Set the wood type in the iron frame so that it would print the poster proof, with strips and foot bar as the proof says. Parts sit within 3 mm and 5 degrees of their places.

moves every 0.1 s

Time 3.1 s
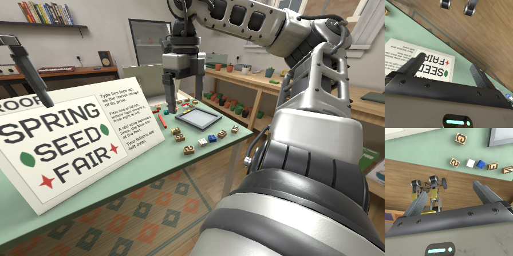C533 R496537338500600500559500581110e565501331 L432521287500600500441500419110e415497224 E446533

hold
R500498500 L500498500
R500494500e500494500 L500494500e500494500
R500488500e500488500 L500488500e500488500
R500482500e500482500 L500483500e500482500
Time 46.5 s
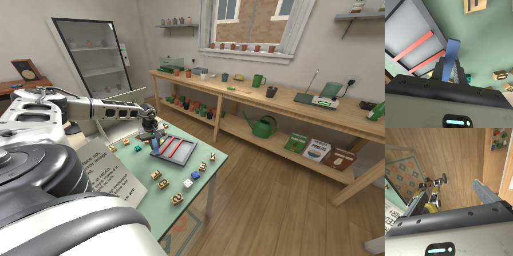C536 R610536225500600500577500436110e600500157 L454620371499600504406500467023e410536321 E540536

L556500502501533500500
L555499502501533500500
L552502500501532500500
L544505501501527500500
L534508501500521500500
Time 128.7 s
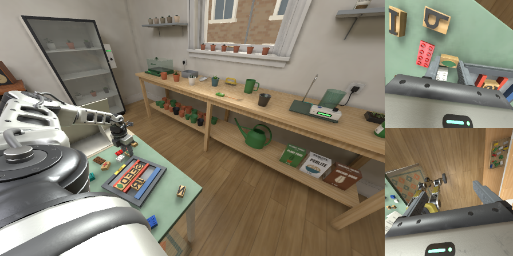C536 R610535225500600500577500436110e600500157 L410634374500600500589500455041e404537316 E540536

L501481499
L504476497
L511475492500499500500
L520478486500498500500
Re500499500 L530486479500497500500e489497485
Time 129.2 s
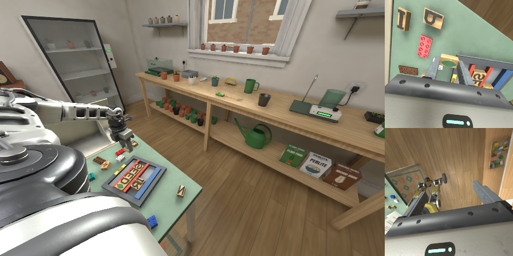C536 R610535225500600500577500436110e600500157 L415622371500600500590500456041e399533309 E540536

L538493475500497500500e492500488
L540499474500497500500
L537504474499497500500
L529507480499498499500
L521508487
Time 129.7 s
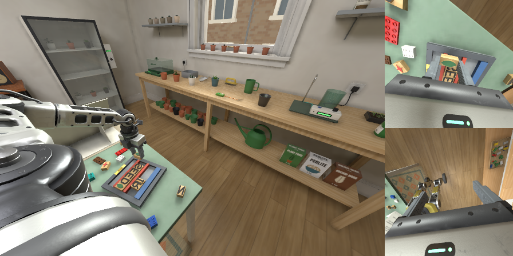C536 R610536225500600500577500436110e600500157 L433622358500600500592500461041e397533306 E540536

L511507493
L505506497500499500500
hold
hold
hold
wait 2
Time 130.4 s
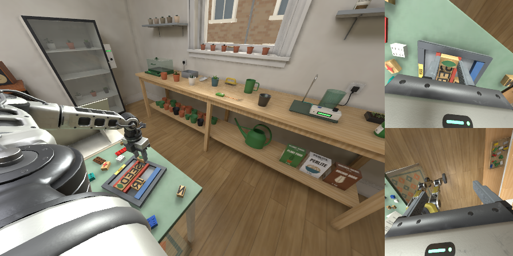C536 R610536225500600500577500436110e600500157 L437624356500600500592500462041e398533308 E540536

L499506501499500500500
L499512501
L500511500
L500506499
L499502496
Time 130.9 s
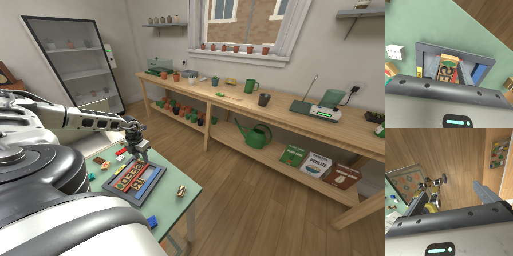C536 R610536225500600500577500436110e600500157 L436628356500600499592500462041e399534309 E540536

L498501494
L498502496
L499504499
L500505500
L500506500
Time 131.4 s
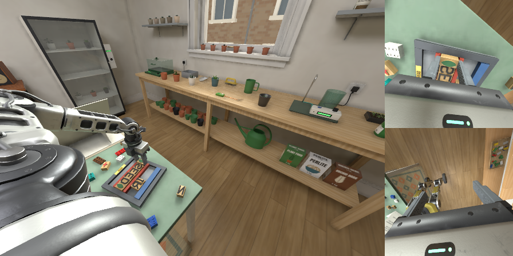C536 R610536225500600500577500436110e600500157 L436629355500600499593500462041e399533309 E540536

hold
L500503501
hold
hold
hold
L501499500500500500514
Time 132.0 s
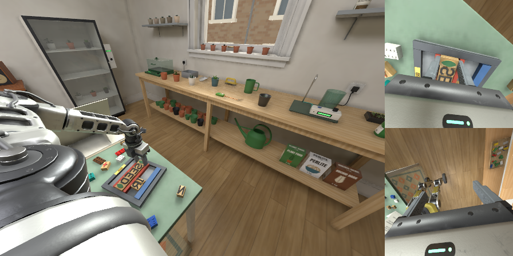C536 R610536225500600500577500436110e600500157 L436631355500600499592500462041e399534310 E540536

L501499500500500500504
L500497500
L500493500
L497487500500501500500
L493482499499502501500
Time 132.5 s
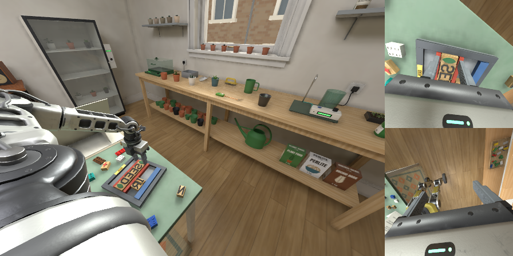C536 R610536225500600500577500436110e600500157 L435627355500600499592500461045e398533308 E540536

L484480499499503501500
L473482499498506501500
L460488498498508501505e488496480
L451495497497510501500e489498480
L445499497497512501500e491497482
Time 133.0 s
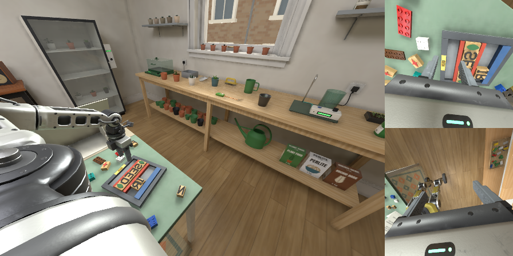C536 R610536225500600500577500436110e600500157 L416620354498600495586500449050e393531299 E540536

L443500497497512502500e493497485
L443500497497512503500e495499489
L444500497498512502500
L443501497498513502500
L442501497498513503500
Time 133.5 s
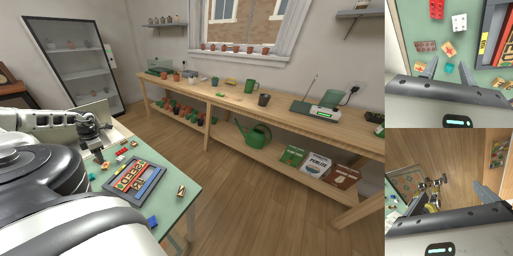C536 R610536225500600500577500436110e600500157 L386621352493599492572500431050e390530294 E540536

L443501497497512503505
L445501497498512503500
L451503498498511503500
Re500500500 L459507498499509502500e504511509
L471511499499506502500
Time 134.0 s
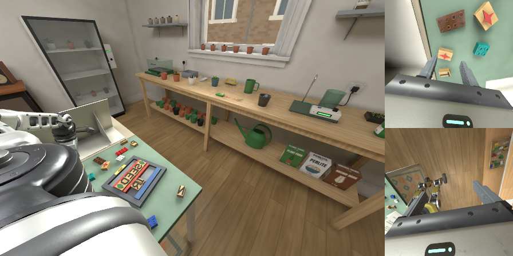C536 R610536225500600500577500436110e600500157 L361622350487599490559499419055e392533297 E540536

L483513499500504501500
L492512500500502501503
L497509500
L500505501500500501496
L501502501500500500500
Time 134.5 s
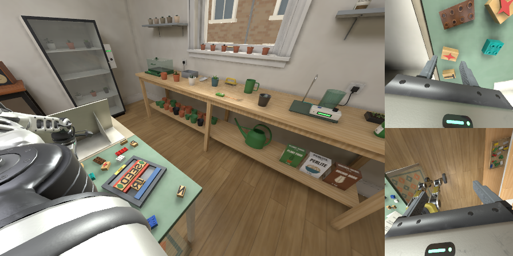C536 R610536225500600500577500436110e600500157 L357628350486598490556500417054e394536301 E540536

L500501500
hold
hold
hold
L501506500500500500497
L501512500
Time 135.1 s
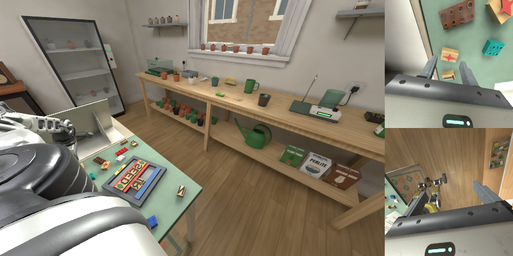C536 R610536225500600500577500436110e600500157 L357629350486598490556500417051e394537302 E540536

L501513500500500500507
L501510500e506501510
L500507500e508498514
L499506501e510497515
Le507498509
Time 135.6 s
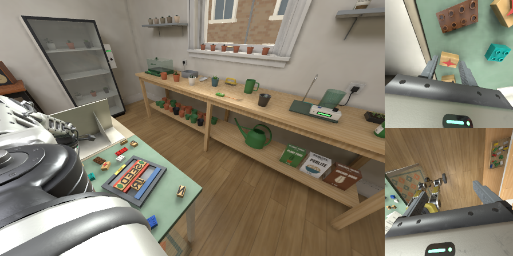C536 R610536225500600500577500436110e600500157 L357634350486598490556500417051e398537308 E540536

L500501500
hold
L500500499500500500460
L500500500500500500460
L500500500500500500460
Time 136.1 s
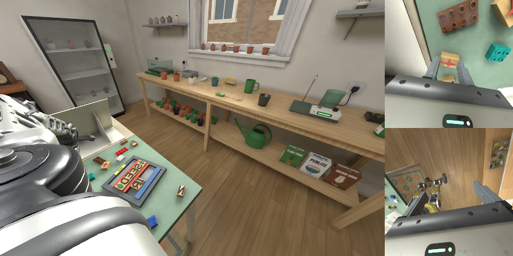C536 R610536225500600500577500436110e600500157 L357634350486598490556500417041e399537309 E540536

L500500500500500500490
L500500500500500500490
L500500500500500500490
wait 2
L500497500
L500493500
L500487499
L501482498
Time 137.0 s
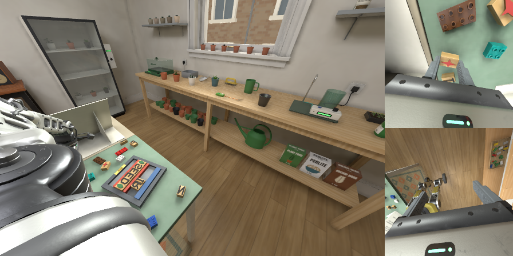C536 R610536225500600500577500436110e600500157 L357630350486599490556500417041e397535306 E540536

L504478497500499500500
L509477496500498500500
L519481492500496500500
L530487487500493500500
L541493483500491500500
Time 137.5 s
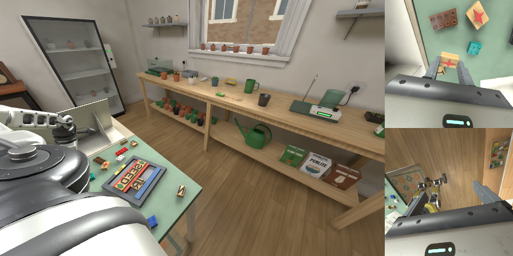C536 R610536225500600500577500436110e600500157 L367620346486598490562501422041e391527295 E540536

L548498480500490499500
L552500479500489499500
L553501477499489499500
L554501477499489499500
L553501477499488500500e500495497
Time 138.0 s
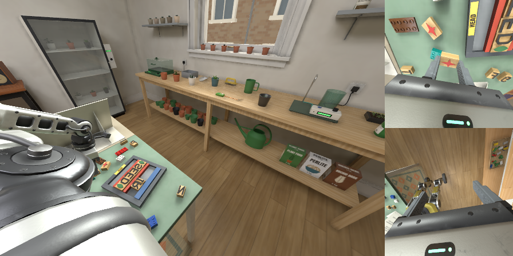C536 R610536225500600500577500436110e600500157 L395620334489598487576500435041e390518289 E540536

L553500478500488500500
L552499479500489499500
L552500478499489499500
L552501478499488500500
L549502480500489500500e501508509
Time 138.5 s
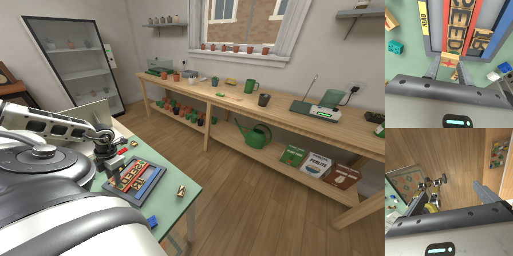C536 R610536225500600500577500436110e600500157 L423620323491598485588500452041e391517291 E540536

L544503482500490500500
L534506485500492499500
L524507489500495500500
L513507494500497500500
L505506497
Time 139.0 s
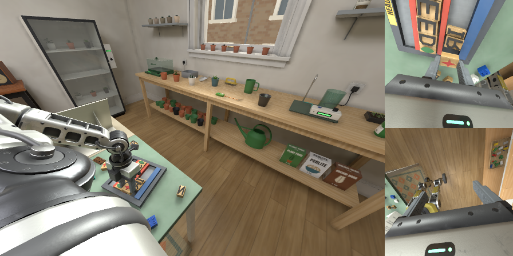C536 R610536225500600500577500436110e600500157 L436623317493598484592500462041e393522298 E540536

L501504499
hold
hold
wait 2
L500506501499500500500
L501510501498500501500
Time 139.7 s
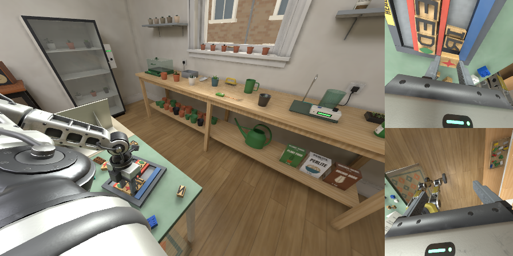C536 R610536225500600500577500436110e600500157 L436625317493598484592500462041e393523299 E540536

L501510501498500501500
L500506501
L500503502
L501501503
L502500504
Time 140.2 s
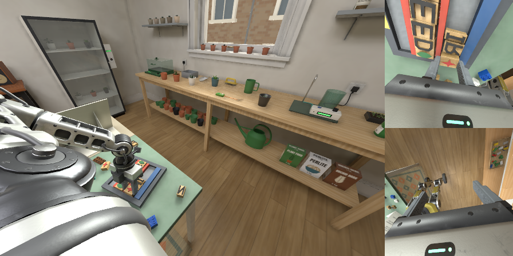C536 R610536225500600500577500436110e600500157 L437628318492598482592500462041e395525302 E540536

L502500505
L501501503
L500504501
L499506499
L499506499
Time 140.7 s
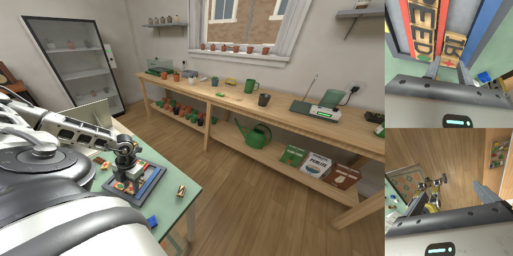C536 R610536225500600500577500436110e600500157 L437629319492598482592500462041e395526303 E540536

L500504500
hold
hold
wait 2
L500500500500500500514
L500500500500500500504
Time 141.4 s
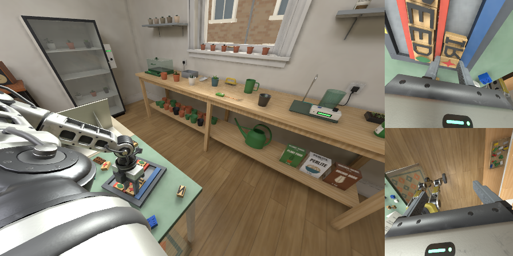C536 R610536225500600500577500436110e600500157 L437631319492598482592500462045e396526304 E540536

L500499500
L500495500
L500490500500499500500
L496484501500496499500
L490481503501491499500
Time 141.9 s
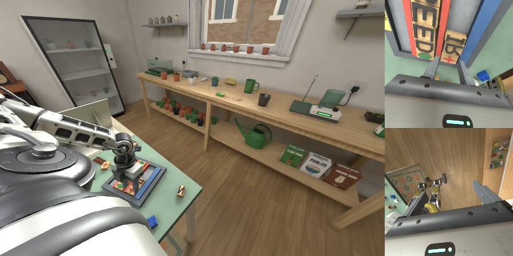C536 R610536225500600500577500436110e600500157 L436626319493598482593500464045e394524301 E540536

L480482505501482500500
L471485507502472500504e489487470
L461492509503463500500
L454498510503457500500
L450500512503455501500
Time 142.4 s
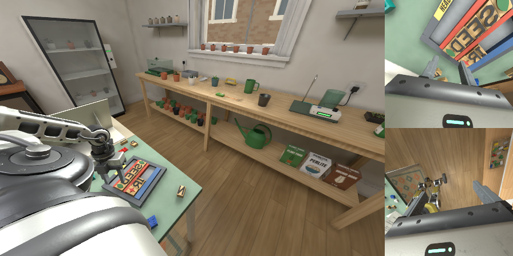C536 R610536225500600500577500436110e600500157 L420621323503599485598500519049e390517287 E540536

L449500514503454501500e495498480
L449500514503454502500e496502485
L449500513502454503500e497502489
L449500513502454503500e498503494
L449501513502454503505e499504499
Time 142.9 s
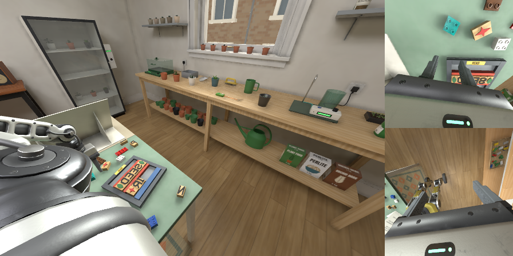C536 R610536225500600500577500436110e600500157 L392621330508600495550500587049e388517279 E540536

L449501512501455504500e500505505
L449500512500455504503e500508508
L448500512500454504500
L449501512500455504500
L454500510499460503500
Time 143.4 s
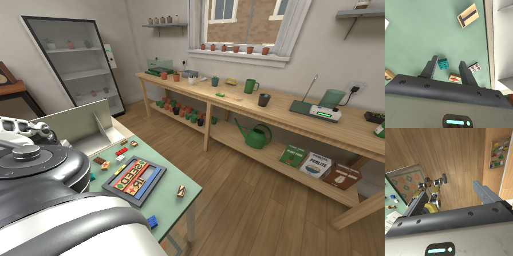C536 R610536225500600500577500436110e600500157 L365621336503600501468500595052e388522285 E540536

L461500509499466503500
L472500507499475502500
L482500504499484502505
L491499502500493501500
L497499500500498501497
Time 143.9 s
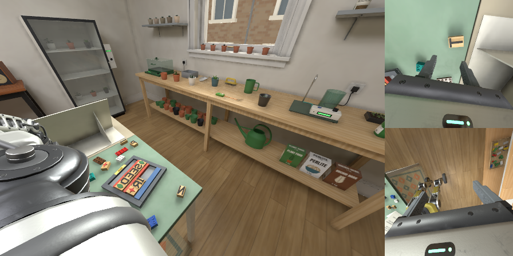C536 R610536225500600500577500436110e600500157 L351621339500600500433500574057e390527292 E540536

hold
hold
hold
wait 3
L499501500
L499501499
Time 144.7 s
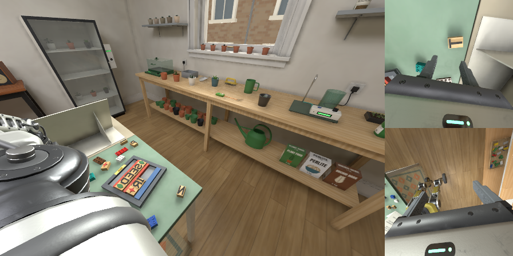C536 R610536225500600500577500436110e600500157 L351621339500600500433500574054e390527292 E540536

hold
L500500500
hold
B499500500
B492500500
B479500500
B464500500
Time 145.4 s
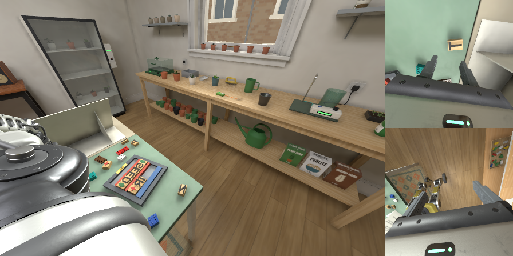C537 R610536225500600500577500436110e599500156 L351621339500600499433500574054e389527291 E540536

B452500500
B443500500
B439500500
B440500500
B444500500
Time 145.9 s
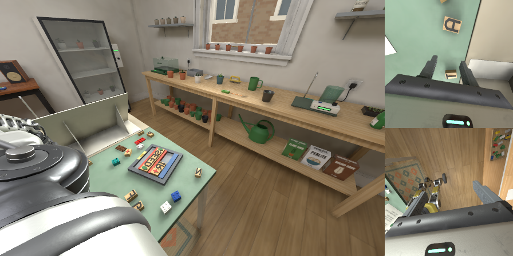C536 R610536225500600500577500436110e600500157 L351621339500600500433500574054e390527293 E540536

B452500500
B464500500
B479500500
hold
hold
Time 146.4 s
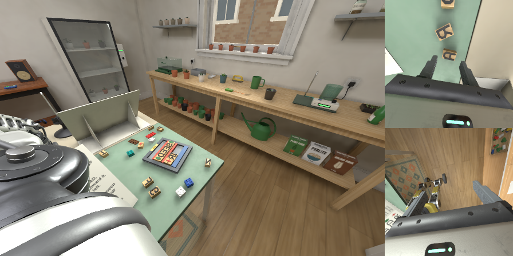C536 R610536225500600500577500436110e600500157 L351621339500600500433500574054e390527293 E540536

hold
hold
hold
hold
hold
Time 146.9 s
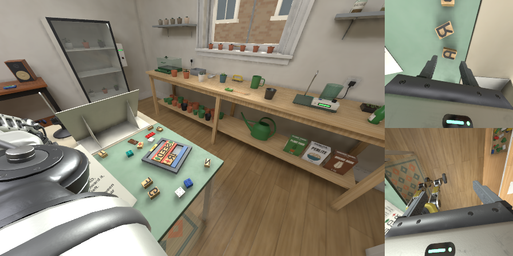C536 R610536225500600500577500436110e600500157 L351621339500600500433500574054e390527292 E540536

L500504500
L499509501
L499513502
L499513502
L499512500
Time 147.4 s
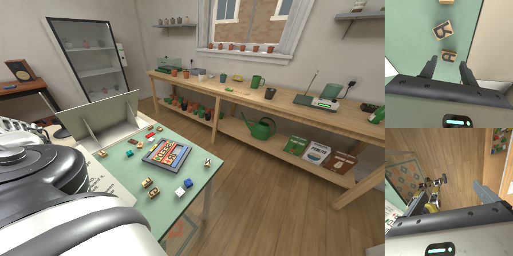C536 R610536225500600500577500436110e600500157 L351626340500600500433500574054e391531295 E540536

L499509500
L499505500
hold
hold
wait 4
L501499501
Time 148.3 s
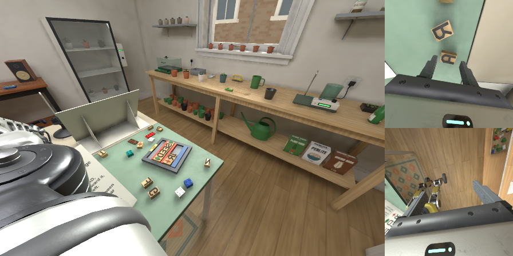C536 R610536225500600500577500436110e600500157 L351628340500600500433500574054e391533296 E540536

hold
hold
hold
L501506501500500500497
L503512501
L502513501500501500500e501512499
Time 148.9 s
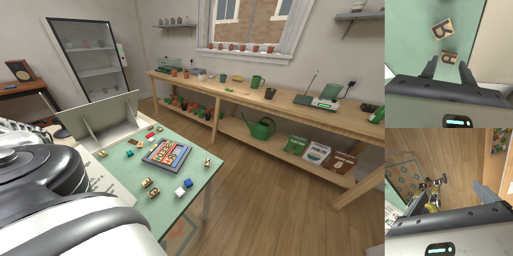C536 R610536225500600500577500436110e600500157 L351630340500600500433500574051e392534297 E540536

L500510500e498514494
L500508500e497515490
L500507500e497516488
L500504500e498511492
hold
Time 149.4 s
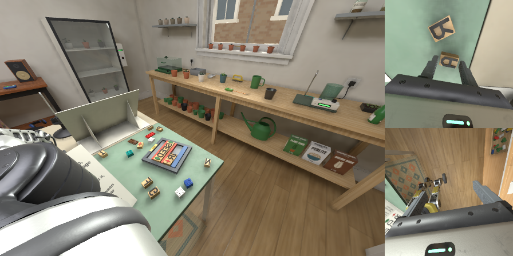C536 R610536225500600500577500436110e600500157 L352634340500600500433500575051e390541293 E540536

hold
L500500499500500500460
L500500500500500500460
L500500500500500500460
L500500500500500500490
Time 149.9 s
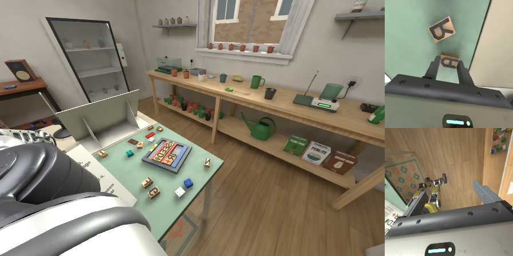C536 R610536225500600500577500436110e600500157 L352634340500600500433500575041e390541293 E540536

L500500500500500500490
L500500500500500500490
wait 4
L500496500
L500490500
L501482500500501500500
L505476501500503500500
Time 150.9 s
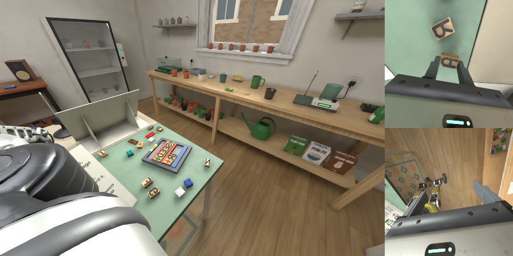C536 R610536225500600500577500436110e600500157 L352629340500600500434500575041e390538291 E540536

L514474503500508500500
L524477506500514500500
L536485511500523500500
L546494514500529499500e500489496
L551499515500532499500e500496499
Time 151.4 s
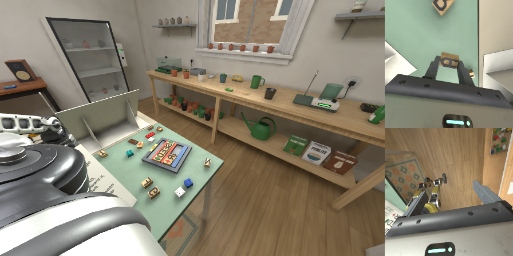C536 R610536225500600500577500436110e600500157 L369621345500600500467500594041e388527287 E540536

L553500514500533499500
L554500514500533500500
L555500514500533500500
L556500515500534500500
L555500515500534499500e506505516
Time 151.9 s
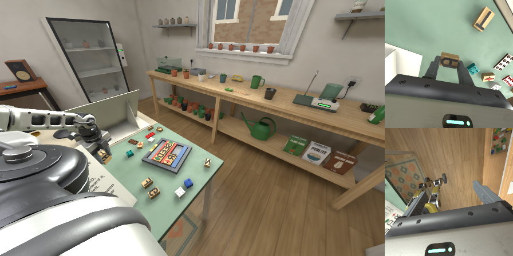C536 R610536225500600500577500436110e600500157 L399621353499600500528500596041e390526292 E540536

L555500514499533499500e507510518
L555500515500533500500
L554501515500534500500
L553502515500534500500
L553501515500533499500
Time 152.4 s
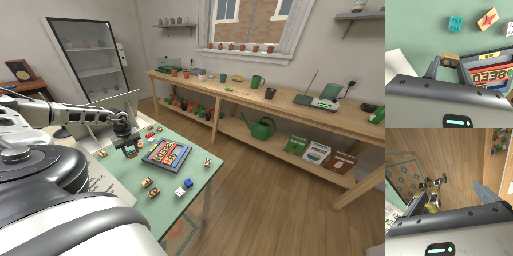C536 R610536225500600500577500436110e600500157 L427621361500600500579500561041e396531305 E540536

L554500515500533499500
L554499515500533500500
L554500515500533500500
L554500516500534500500
L554500516501533499500
